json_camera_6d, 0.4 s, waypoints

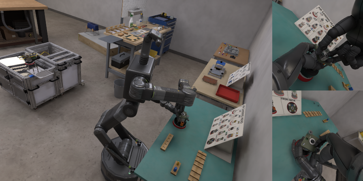R 358 162 1444, -15 81 56, -9 56 -83, 26, tips 15 26 124, 24 67 125, 6 68 125, -9 41 66, -21 39 60. L 374 227 1445, 11 65 -75, -98 -5 -19, 51, tips 16 -18 128, 27 -87 127, 3 -81 131, -13 -118 118, -30 -109 99. Base. Camera 1840, 14 -81 -56
{"right": {"position": [0.358, 0.162, 1.444], "rotation": [0.985, 0.171, 0.011, -0.087, 0.556, -0.827], "gripper": 0.026, "thumb": [0.015, 0.026, 0.124], "index": [0.024, 0.067, 0.125], "middle": [0.006, 0.068, 0.125], "ring": [-0.009, 0.041, 0.066], "little": [-0.021, 0.039, 0.060]}, "left": {"position": [0.374, 0.227, 1.445], "rotation": [0.163, -0.761, -0.628, -0.980, -0.053, -0.190], "gripper": 0.051, "thumb": [0.016, -0.018, 0.128], "index": [0.027, -0.087, 0.127], "middle": [0.003, -0.081, 0.131], "ring": [-0.013, -0.118, 0.118], "little": [-0.030, -0.109, 0.099]}, "base": [0.000, 0.000, 0.000]}

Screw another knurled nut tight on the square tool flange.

{"right": {"position": [0.357, 0.162, 1.444], "rotation": [0.669, -0.334, 0.664, 0.729, 0.471, -0.497], "gripper": 0.026, "thumb": [0.015, 0.026, 0.125], "index": [0.024, 0.068, 0.125], "middle": [0.007, 0.068, 0.125], "ring": [-0.010, 0.041, 0.066], "little": [-0.022, 0.039, 0.059]}, "left": {"position": [0.373, 0.226, 1.445], "rotation": [0.157, -0.758, -0.633, -0.982, -0.049, -0.184], "gripper": 0.036, "thumb": [0.016, -0.049, 0.123], "index": [0.025, -0.067, 0.127], "middle": [0.003, -0.071, 0.129], "ring": [-0.014, -0.117, 0.118], "little": [-0.031, -0.110, 0.098]}, "base": [0.000, 0.000, 0.000]}
